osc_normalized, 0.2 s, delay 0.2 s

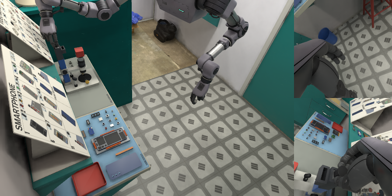R 623 -373 1180, 1 3 -100, 50 87 3, 20, tips 16 28 124, 22 62 125, 5 63 125, -12 43 55, -28 40 51. L 80 304 899, -33 10 -94, -94 7 34, 79, tips 15 0 124, 25 -93 125, 5 -94 126, -11 -40 66, -27 -38 59. Base. Camera 984 699 1857, -50 -47 -73, -72 69 5

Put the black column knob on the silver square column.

[0.009, 0.008, -0.004, 0.003, 0.009, -0.429, 0.89, -0.007, -0.012, 0.009, 0.000, 0.004, 0.006, 0.000, 0.000, 0.000, 0.000, 0.000, 0.000, 0.000, 0.000, 0.000, 0.000, 0.000, 0.000, 0.000, 0.000, 0.000, -0.64, 0.000, 0.000, 0.000, 0.000, 0.000, 0.000, 0.000, 0.000, 0.000, 0.000, 0.000, 0.000, 0.000, 0.000, 0.000, 0.000, 0.000, 0.000]
